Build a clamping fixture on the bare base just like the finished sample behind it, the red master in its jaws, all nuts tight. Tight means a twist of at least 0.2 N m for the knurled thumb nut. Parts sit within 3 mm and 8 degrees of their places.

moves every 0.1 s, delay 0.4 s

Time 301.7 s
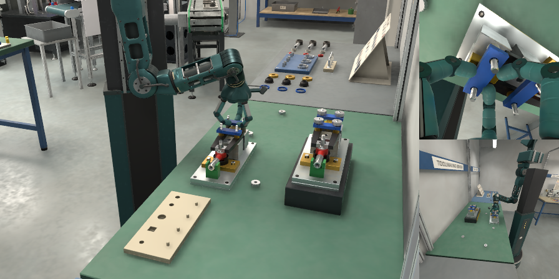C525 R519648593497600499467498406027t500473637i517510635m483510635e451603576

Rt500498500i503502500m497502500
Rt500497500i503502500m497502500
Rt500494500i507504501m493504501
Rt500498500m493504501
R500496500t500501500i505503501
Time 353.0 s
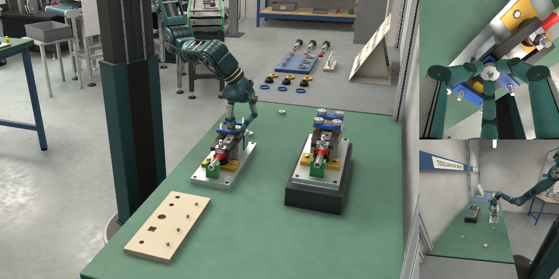C525 R521641576499600501406498535020t500483651i517510652m483510652e473588637

Rt500512494i480491489m520492489
Ri479491489m520492489
Ri479491489m520492489
Ri479492489m520492489
Rt500507497i487495494m513495494
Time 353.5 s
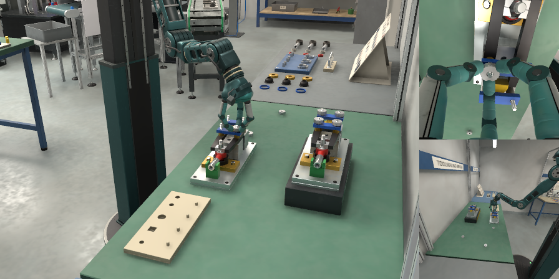C525 R521641576501600500428501569020t500483651i517510652m484509651e472591643

Rt500501499i498499499m502499499
Rt500499500i501500500m499500500
Rt500499500i501501500m499501500
Rt500498500i501501500m499501500
Rt500498500i502501500m498501500
Rt500497500i502501500m498501500
Rt500498500
Rt500498500i501501500
Rt500498500i501501500m498501500
R501499499500492501500
R503497498500471501500i501501500
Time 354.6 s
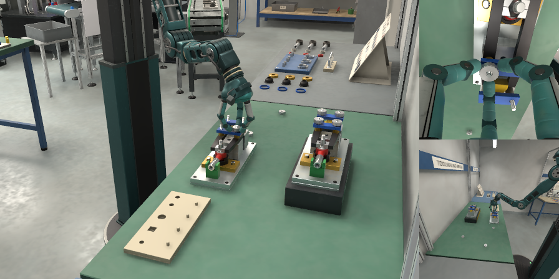C525 R520641576500600500428501569029t500477652i520512652m480511652e472591644

R503495498501454500500
R502496499501447500500
R500498502500446499500t500499501m500500501
R499499503500446499500
R499500503501446500500
R499499504501447500500
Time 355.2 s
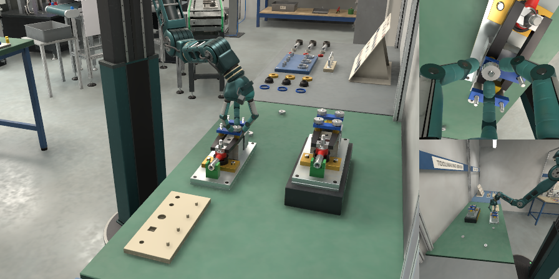C525 R521640576499600500404499528033t500475652i522512652m478512652e473587636

R498499504501451500500
R499500502501461500500
R500500500500470500500
R499499500500473500500
R499499499499471500500
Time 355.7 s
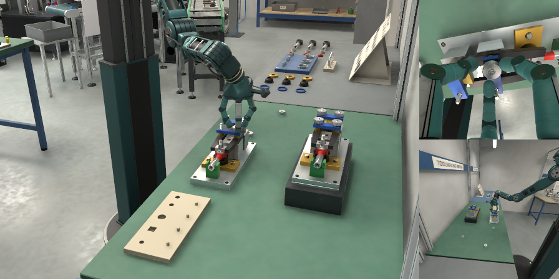C525 R521640577500600499425499434034t500474653i522513652m478513653e478574623

R499498498495461499500e517466486
R499498499493451498500
R499499500494447500500
R499499500495447502500
R499499501496446504500
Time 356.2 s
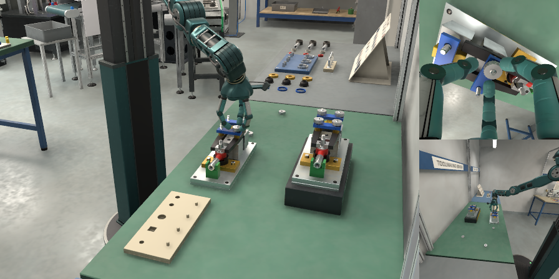C525 R520640577501600498476498403034t500474653i522513652m478512653e486557615

R500500501498446505500
R499501500500447506500
R499501499502448506500e509511514
R499502500503449506500
R498501500503450505500
